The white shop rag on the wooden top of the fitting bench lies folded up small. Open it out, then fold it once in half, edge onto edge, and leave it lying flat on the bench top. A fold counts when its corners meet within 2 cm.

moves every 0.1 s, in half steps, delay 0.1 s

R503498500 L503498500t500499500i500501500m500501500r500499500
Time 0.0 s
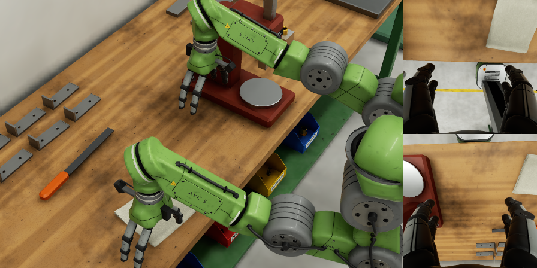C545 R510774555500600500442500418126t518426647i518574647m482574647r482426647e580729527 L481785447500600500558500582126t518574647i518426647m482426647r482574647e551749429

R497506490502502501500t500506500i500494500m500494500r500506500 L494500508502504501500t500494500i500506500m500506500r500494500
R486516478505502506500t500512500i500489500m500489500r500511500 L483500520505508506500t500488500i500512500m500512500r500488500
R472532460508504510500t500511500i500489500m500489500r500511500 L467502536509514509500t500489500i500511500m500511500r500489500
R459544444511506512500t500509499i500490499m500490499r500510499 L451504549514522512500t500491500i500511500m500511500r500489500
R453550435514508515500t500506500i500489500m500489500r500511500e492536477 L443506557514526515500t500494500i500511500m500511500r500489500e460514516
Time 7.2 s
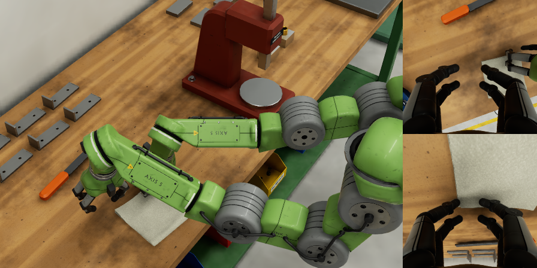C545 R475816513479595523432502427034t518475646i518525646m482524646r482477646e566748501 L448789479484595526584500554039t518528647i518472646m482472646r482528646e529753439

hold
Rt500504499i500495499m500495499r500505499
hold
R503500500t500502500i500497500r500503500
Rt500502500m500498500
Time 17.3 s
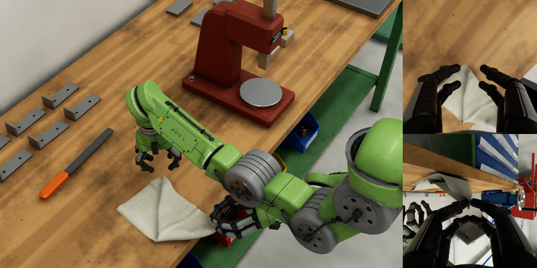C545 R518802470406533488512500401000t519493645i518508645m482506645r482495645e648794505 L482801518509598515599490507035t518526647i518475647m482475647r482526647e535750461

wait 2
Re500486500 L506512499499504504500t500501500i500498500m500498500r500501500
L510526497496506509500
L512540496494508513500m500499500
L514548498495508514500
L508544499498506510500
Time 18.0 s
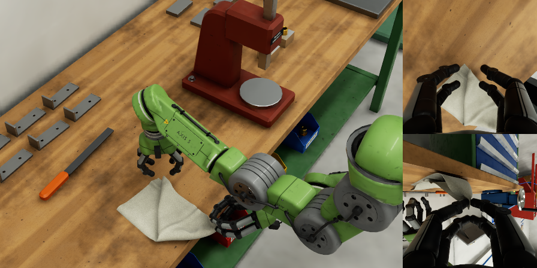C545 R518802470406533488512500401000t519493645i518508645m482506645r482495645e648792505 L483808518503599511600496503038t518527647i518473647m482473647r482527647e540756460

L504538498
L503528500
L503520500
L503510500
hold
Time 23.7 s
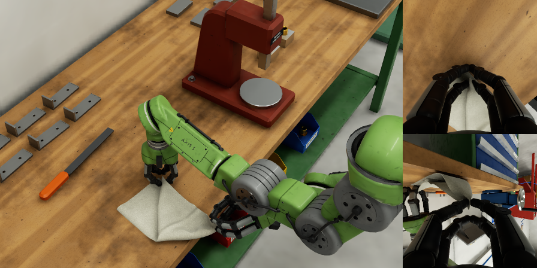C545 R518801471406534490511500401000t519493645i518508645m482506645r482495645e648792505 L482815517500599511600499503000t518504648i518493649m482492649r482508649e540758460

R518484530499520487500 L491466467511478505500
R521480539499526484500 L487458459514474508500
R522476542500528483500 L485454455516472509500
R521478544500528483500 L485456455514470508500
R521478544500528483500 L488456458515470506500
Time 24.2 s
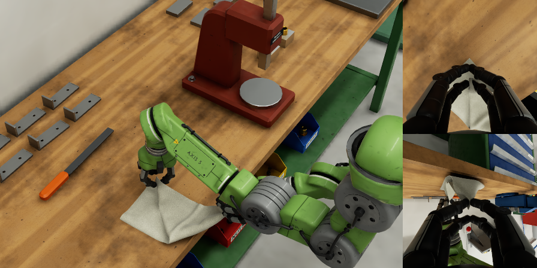C545 R523797482412546509489499401000t519493645i518508645m482506645r482495645e647791505 L478804507490597523596504527000t518504648i518493649m482492649r482507649e545762449

R521474547498528482500 L493454461515472506500
R520466548499522484500 L499450463513470506500e521512473
R520460551499512487500e487494494 L505444462513468506500e524508476
R522454552499506492500e493494495 L514440466513470506500
R521448554500502493500e497488498 L520440468511470505500e516498487
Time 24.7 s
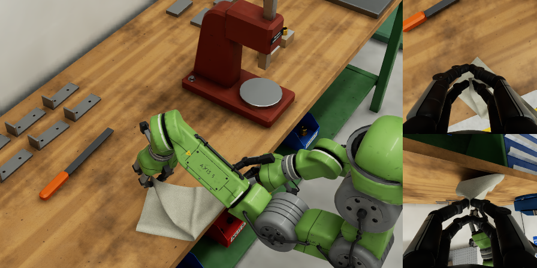C545 R529788495420557521474500403000t519493645i518508645m482506645r482495645e643789503 L477790497476592531585504553000t518504648i518493649m482492649r482507649e553764441

R523446555500502493500 L522438469511468505500
R520448555499502492500 L522440472511468505500
R519448553497500493500 L522440472511468505500
R519446553499500494500 L524438473511470505500
R518444551500502493500 L526438474511470505500
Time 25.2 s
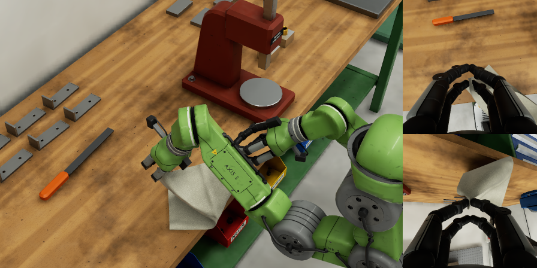C545 R534774510424562520474500403000t519493645i518508645m482506645r482495645e640785502 L483773490462587532565501576000t518504648i518493649m482492649r482507649e560763436

R516440550500502493500 L530436475511470505500
R514434549499500494500 L535434478514470505500e517502497
R512430545499500494500 L538434480515472506500
R511428544499502494500e469480505 L541432483518472505500e517500497
R508424545499502494500 L545430485518472505500
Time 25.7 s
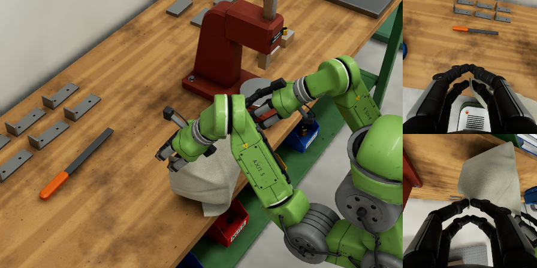C545 R537757523427566519474500403000t519493645i518508645m482506645r482495645e629776504 L491755484448579532542492590000t518504648i518493649m482492649r482507649e566762434

R508422545 L545430485518474505500
R510426541499500494500 L544434487518474505500
R509440533501502496500 L535446488514478505500e504494508
R507456525 L526462491509486504500
R502476514 L512482496506492502500
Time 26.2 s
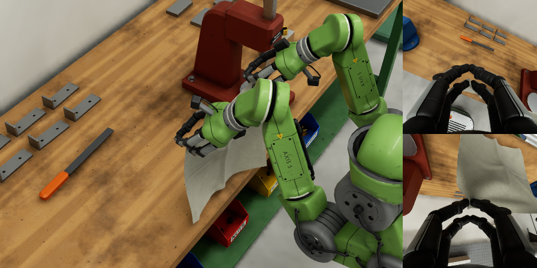C545 R539740533430569519474500404000t519493645i518508645m482506645r482495645e620763509 L501740481437572531524479595000t518504648i518493649m482493649r482507649e570760434

R502492504500500500500 L504496498
hold
hold
hold
hold
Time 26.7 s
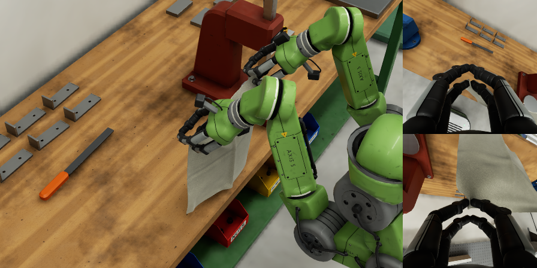C545 R539739533430569519474500404000t519493645i518508645m482506645r482495645e619762509 L501739480437571531522478595000t518504648i518493649m482493649r482507649e571760434

hold
hold
hold
hold
hold
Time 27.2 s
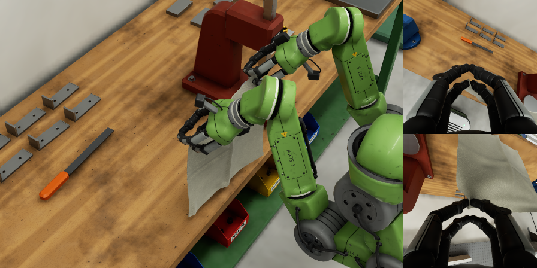C545 R539739533430569519474500404000t519493645i518508645m482506645r482495645e619762509 L501739481437571531522478595000t518504648i518493649m482493649r482507649e571760434

hold
hold
hold
hold
hold
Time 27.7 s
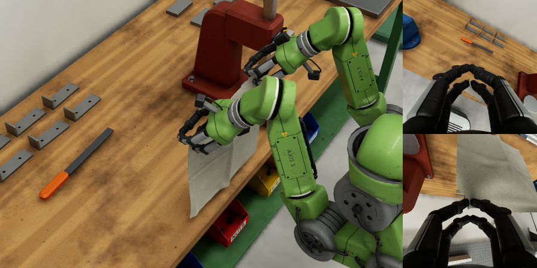C545 R539739533430569519474500404000t519493645i518508645m482506645r482495645e619762509 L501739480437571531522478595000t518504648i518493649m482493649r482507649e571760434

hold
hold
hold
hold
hold
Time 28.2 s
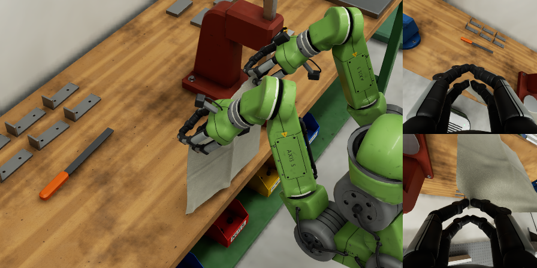C545 R539739533430569519474500404000t519493645i518508645m482506645r482495645e619762509 L501739480437571531522478595000t518504648i518493649m482493649r482507649e571760434

hold
hold
hold
hold
hold
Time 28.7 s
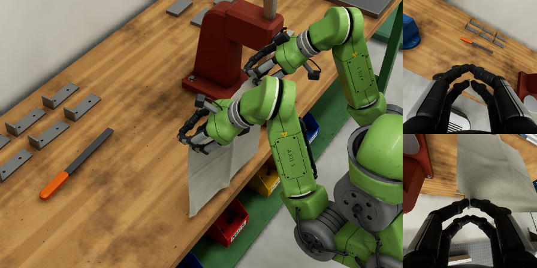C545 R539739533430569519474500404000t519493645i518508645m482506645r482495645e619762509 L501739480437571531522478595000t518504648i518493649m482493649r482507649e571760434

hold
hold
hold
hold
hold
hold
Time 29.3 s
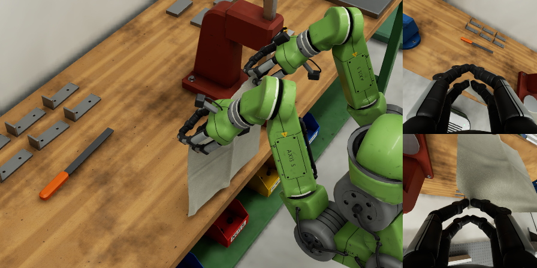C545 R539739533430569519474500404000t519493645i518508645m482506645r482495645e619762509 L501739480437571531522478595000t518504648i518493649m482493649r482507649e571760434

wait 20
R488514511500500497500 L487512508497500498500
R469530523499500494500 L469528520496502495500
R450548536499500492500 L450550533493502493500
R439564545499502492500 L437566541491502491500
R437576548497506490500 L433576543493500493500
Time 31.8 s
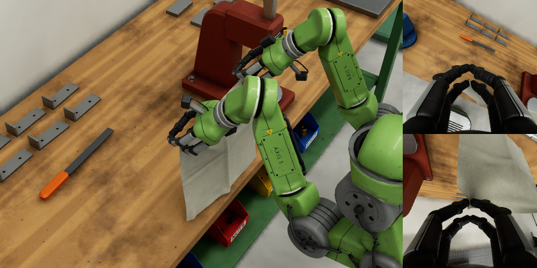C545 R529748540434573518473500404000t519493645i518508645m482506645r482495645e613764513 L492749487441576528521481596000t518504648i518493649m482493649r482507649e565761438

R439580545497508490500i500489495 L437580541495500494500
R444580541499510492500 L441582539495502494500
R447580541497510493500e487516505 L445582537495502494500e466522525
R445582540496510492500e472510512 L445582537495500494500e466518525
R444584541497512490500e479506509 L444582539495500494500e464514526
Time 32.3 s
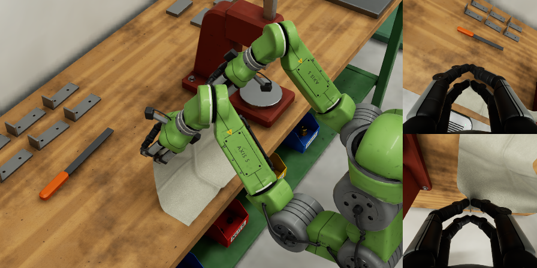C545 R515768550442579520467499406000t518493645i518509645m482506645r482495645e607767515 L478768497447581524520484597000t518504648i518493649m482493649r482508649e558765443

R443584543499512492500e460510518 L441584539493502493500e480508515
R443584543499510492500 L441582539493502495500
R444584541496510492500 L441584539495502494500
R446582543496510492500 L441582539495500494500
R446582543497510493500 L443582536495500494500
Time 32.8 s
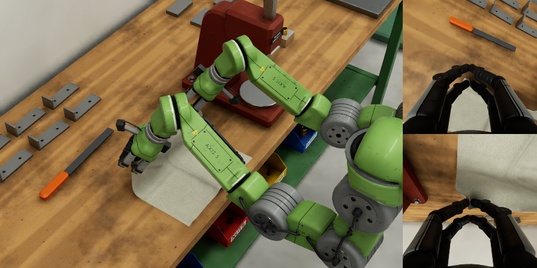C545 R499791562452585522458499409000t518493645i518509645m482506645r482495645e596768520 L462791508453586520519488597000t518504648i518493649m482493649r482508649e549765450

R444580541499510492500 L445580537495502494500
R448570539499512494500 L446570535495502497500
R453558535500512497500 L450556533497502498500
R458546532500512497500 L456542528498502499500
R462532530500514500500 L461532524
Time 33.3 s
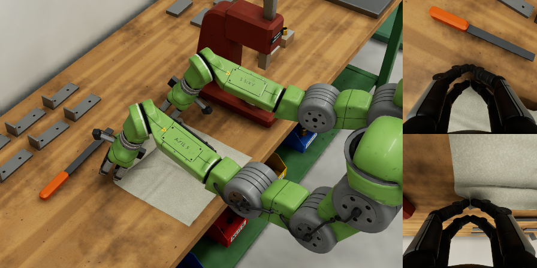C545 R483811573461589524448500415000t518493645i518509646m482506645r482495645e579758528 L446811519459590516518491598000t518504648i518493649m482493649r482508649e533757461

R472522522500512500500 L470524518500500500500
R481516516500508500500 L478516511
R491508509 L489506505499502502500
hold
hold
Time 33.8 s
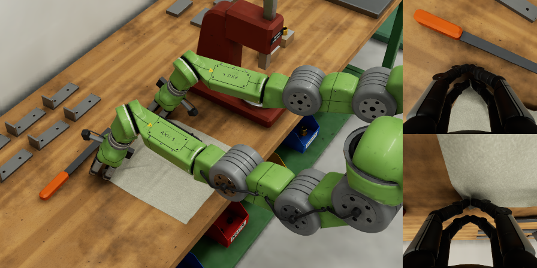C545 R478815577463589526442500418000t518493645i518509646m482506645r482495645e572750531 L441815523459590515518492598000t518504648i518493649m482493649r482508649e528752465

hold
hold
hold
hold
hold
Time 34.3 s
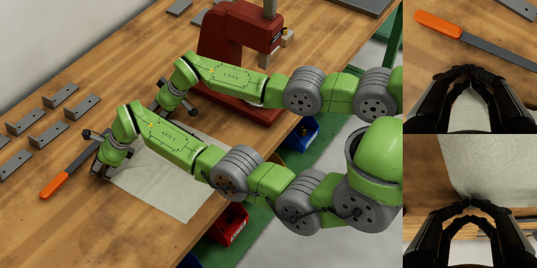C545 R478815577463589526442500418000t518493645i518509646m482506645r482495645e572750531 L441815523459590515518491598000t518504648i518493649m482494649r482508649e528752465

hold
hold
R504498498
R504498498
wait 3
Rt500502499i500493497m500494497r500506497 Lt500492496i500513493m500513493r500486493
Rt500490501i500506500m500508500r500492500 Lt500508499i500496497m500496497r500503497
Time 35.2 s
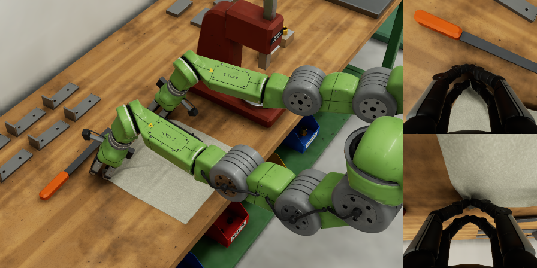C545 R478814577463589526442500418000t518493645i518509646m482506645r482494645e572750531 L441815523459590515518491598000t518504648i518493648m482494648r482508649e528752465

Rt500479501i500518501m500521501r500479501 Lt500518499i500481498m500480498r500518498
Rt500478502i500521502m500523502r500477502 Lt500522499i500477499m500477499r500522498
Rr500483501 Lt500519499m500480500
Rt500495500 Lt500510500m500490500
Ri500503500m500503500 Lm500497500r500503500
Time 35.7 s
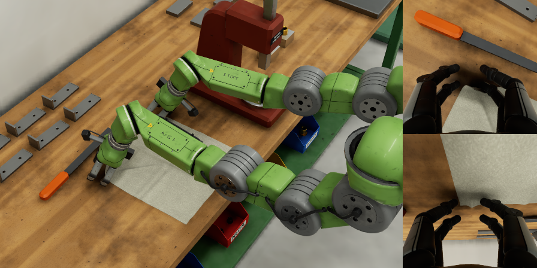C545 R478814577463589526442500418042t518470647i518528647m482528647r482472647e572751531 L441815522459590515518492598040t518528646i518472647m482472647r482528646e528752465

Li500499500
Rr500499500
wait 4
R507496497
L505498496
hold
hold
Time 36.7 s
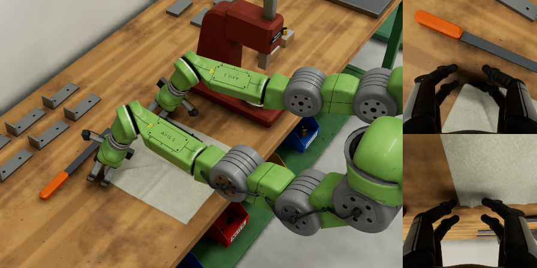C545 R478814577463589526442500418044t518470646i518530647m482530647r482470647e573751531 L441815522459590515519492598044t518530647i518470646m482470647r482530646e528752465

hold
L503496500
R506496499 L503494500500502500500
R507488497501494498500 L504488498498508499500
R507480497501486496500 L505480496496516499500
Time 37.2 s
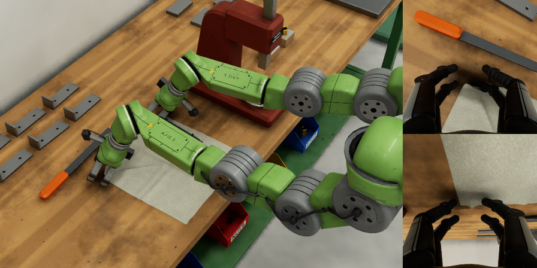C545 R478814577463589526443500418044t518470646i518530647m482530647r482470647e573751531 L441814522459590516520492598044t518530647i518470646m482470647r482530646e528752465

R508470496502478494500 L507470493493528500500
R512466494501472491500t500503500i500496500m500496500r500503500 L510466492490534498500t500496500i500503500m500503500r500497500
R516474492501472491500t500505500i500494500m500495500r500505500 L514472490490536498500t500494500i500505500m500505500r500495500
R518484488501472491500m500495500r500505500 L517482490490538498500m500505500
R520492485501470488500t500502500i500499500m500499500r500502500 L522492489490538498500t500497500i500505500m500505500r500496500
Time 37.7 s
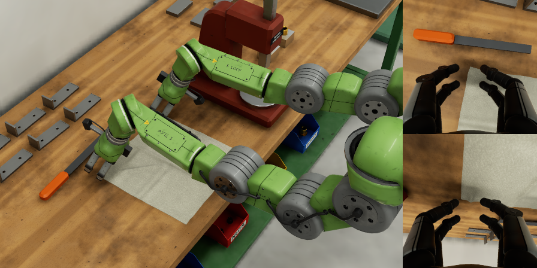C545 R481808575465592518465505406035t518474646i518525647m482526647r482474647e574750532 L444808521466592519549500587035t518525647i518474646m482474647r482526646e528751463

R521494483501470488500t500504499i500494498m500494498r500506498 L522492489491538496500t500496499i500505499m500505499r500496499
R524498483502472490500t500502500i500498500m500498500r500502500 L525498486491538496500t500492498i500509498m500509498r500491498
R524496483501472491500t500502499i500495499m500496499r500504499 L525498486490536498500t500499500i500501500m500501500r500499500
R523496482501470491500t500505499i500491498m500492498r500508498 L525498486490536498500t500503501i500498501m500498501
R523498482502470490500t500500501i500501501m500501501r500499501 L524496487490538498500
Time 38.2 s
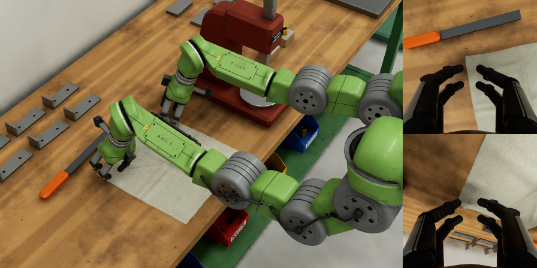C545 R486807571469594511493509401025t518478645i518519646m482520645r482480645e576750532 L450807518475595521576506564026t518521646i518479646m482479646r482521646e529752460

R523500482501472488500i500504501m500503501 L525498488490538498500
R521498483500472490500 L525498488490538498500
R521498483501470491500t500499500 L524496487491536496500
R524498483502470490500 L525498488491536496500
R523496482502472490500 L525498488490538498500
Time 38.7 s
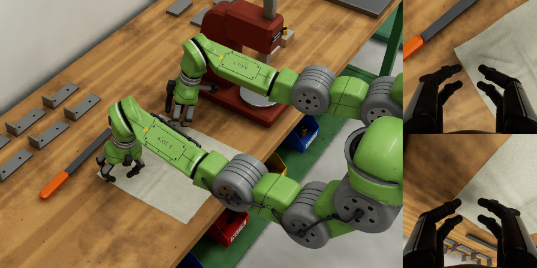C545 R492807566476597505521510403030t518477647i518523647m482523646r482477647e578750531 L456807515485597519594508533030t518523647i518477647m482478647r482523646e530752459

R523498482501472488500 L525496488490538498500
R523498482502470490500 L525496488490538498500
R523498482501470491500 L525498488490536498500
R523500482500472490500 L525498488490536498500
R521498483501472488500 L525498488491538496500e500502503
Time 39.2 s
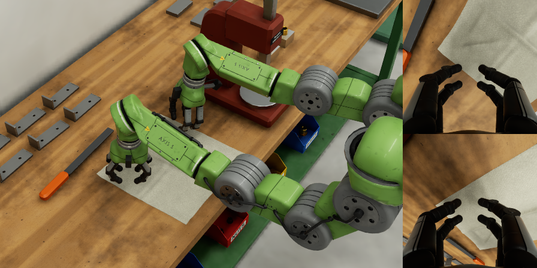C545 R497807561484599501547508412030t518477647i518523647m482523646r482477647e578749530 L462807512492599514600508498030t518523647i518477647m482478647r482523646e531752459

R521496483502470490500e495482497 L525498488490538498500e498506506
R523498482502470490500e499482494 L524496487490536498500e498504506
R523498482501472491500 L524496487490536498500
R523500482501472491500 L525498488490538498500
R523498482502472490500 L525498488490538498500
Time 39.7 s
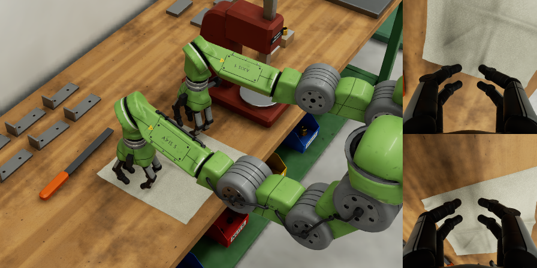C545 R503807557493600500570504429030t518477647i518523647m482523646r482477647e579746527 L468806508498600506593504463030t518523647i518477647m482478647r482523646e532754459

R521498483502472490500e495502494 L525498488491536496500
R518498485501478491500 L521498491492528497500
R512500489500484493500 L515498493494520498500
R507498493
R505498496 L506498499
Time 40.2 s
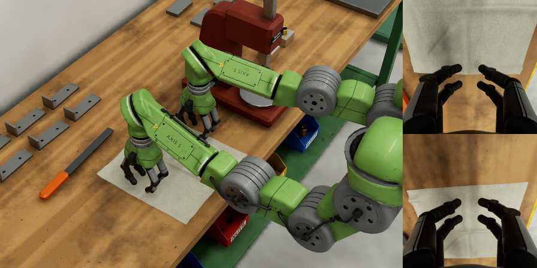C545 R506807554500600500582500442030t518477647i518523647m482523646r482477647e579746526 L472806506500600500582500442030t518523647i518477647m482478647r482523646e534755460

L504498498500500500500
hold
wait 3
R502500501
L503498500
R503498500
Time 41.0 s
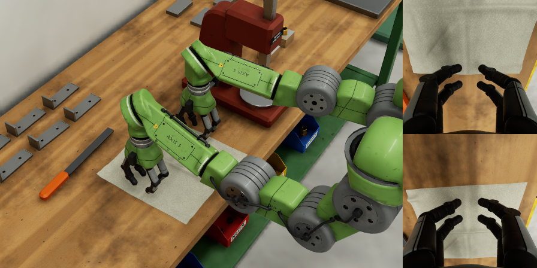C545 R506807554500600500582500442030t518477647i518523647m482523646r482477647e579746526 L473806506500600500582500442030t518523647i518477647m482478647r482523646e534755460

hold
hold
R499510504500498500500 L502510504
R495524514 L499526512499498502500
R495536518499498502500 L497540518
R495544518 L497546515
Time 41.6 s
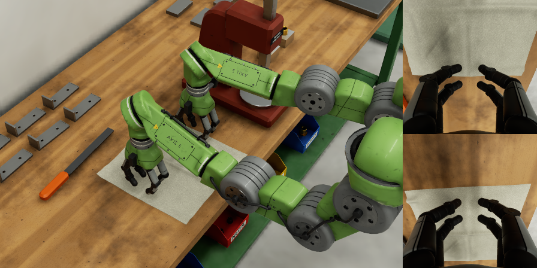C545 R505810555500600500582500443030t518477647i518523647m482523646r482477647e577747528 L472810508500600499582500443030t518523647i518477647m482478647r482523646e533756461

R499538512 L500538510502498501500
R502524504502498501500 L502524504
R504510498 L503510500
hold
R504502498
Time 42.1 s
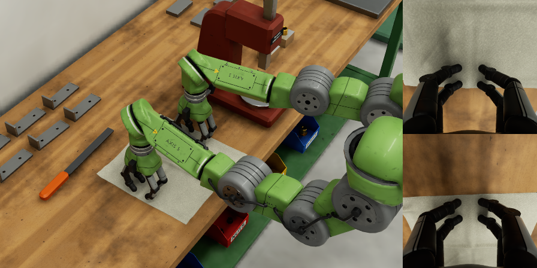C545 R504818558500600500583500444030t518477647i518523646m482523646r482477647e576748528 L471818510500600500583500444030t518523647i518477646m482478647r482523646e533757462

Lm500499500
hold
L503502500
R503504500500502500500 L503504500500502500500
R503506500 L503506500
Lr500500501
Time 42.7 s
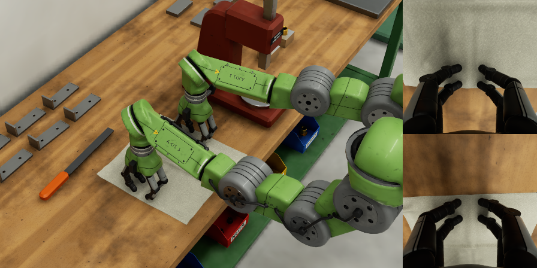C545 R504818557500600500583500444029t518477647i518523646m482523646r482477647e576748528 L472818510500600500582500443030t518523647i518477646m482477646r482523646e533757462

hold
Rr500501500 Lt500499500r500501501
R503508500t500505500i500496500m500496500r500505500 Lt500495500i500505500m500504500r500496500
hold
R503506500m500496500 Lt500499500i500502500m500502500r500498500
Rt500502499i500496499m500496499r500504499 Lt500496498i500507498m500507498r500493498
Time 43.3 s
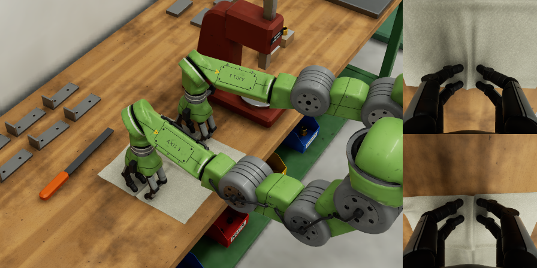C545 R504818558500600500583501444021t518482646i518519646m482519646r482482646e576748529 L471818510500600500582500443021t518519646i518481646m482480646r482519646e532757462

Rt500506498i500492498m500491498r500509497 Lt500492497i500511496m500512496r500488496
Rt500509497i500488496m500488496r500513495 L504506498t500491497i500512496m500513496r500488496
R504506498
Rt500504499i500493498m500493498r500507498 Lt500497500i500505499m500505499r500495499
Rt500502500i500495499m500495499r500505499 L503502500t500498500i500504499m500505499r500495499
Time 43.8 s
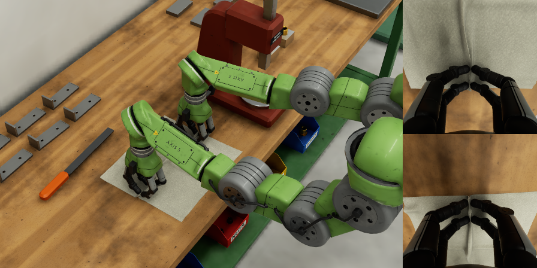C545 R504819558500600501583500444001t518491643i518508643m482509643r482492643e576749528 L472818510500600500582500443001t518509643i518493643m482491643r482509643e533758462

R506504499t500502500 L503504500t500497500
Rt500503500r500506499 Li500504499m500506498r500494499
R504506498i500495498m500494498r500506498 L504506498t500497500i500505499
Rt500504500
R504508498i500494498 L501506498498500499500t500496499i500506498m500507498r500494498
Rt500504499m500493498r500507498 Lr500493498
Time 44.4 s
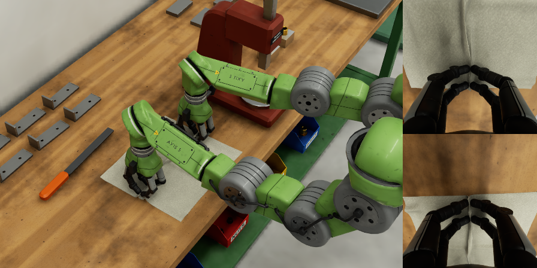C545 R504818558499600501583501444000t518492644i518508643m482509644r482493644e576749528 L472818510499600500582501443000t518508644i518493644m482491644r482508644e532757462

Ri500493498 L504508498m500508497
Rt500504499m500492498 L504508498i500507498
Rm500492497r500508497 Lt500496499
Ri500492497
Rt500505498m500492497 Lm500508497
L504508498t500495498r500492497
R503498500 L503496500500500500500m500509497
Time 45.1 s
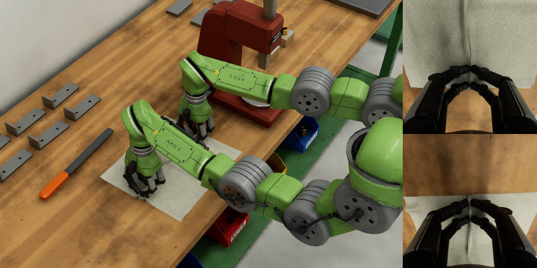C545 R504818558499600501583501444000t518492644i518508644m482508644r482493644e576749528 L471818510500600500582500443000t518508644i518493644m482491644r482507644e532757462

R499480502499500502500 L499480502502500501500
R494450505502500504500 L495452504502500504500i500507497
R493422507504500505500m500491496 L492424504504500505500t500494498i500508497
R493412507504500505500 L493410507504500505500
R490412510504500505500 L489410509504500505500m500509496
